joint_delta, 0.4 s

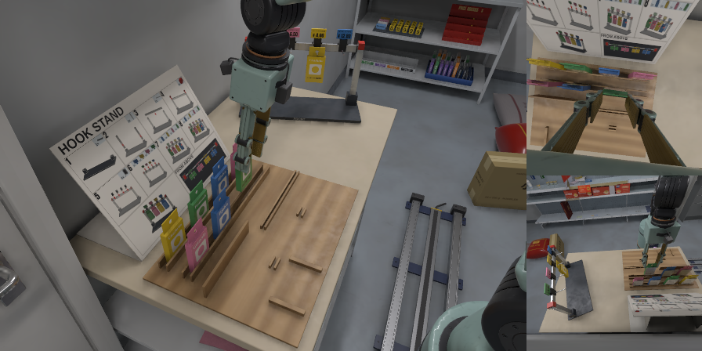R joints 21 15 122 5 35 -24, 608 -196 1006, 14 0 -99, -1 -100 -1, 57. Torso joints 10. Base. Camera 293 426 1529, 31 -70 -64, -91 -42 1

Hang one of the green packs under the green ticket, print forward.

R559514428468555630491 B500500500
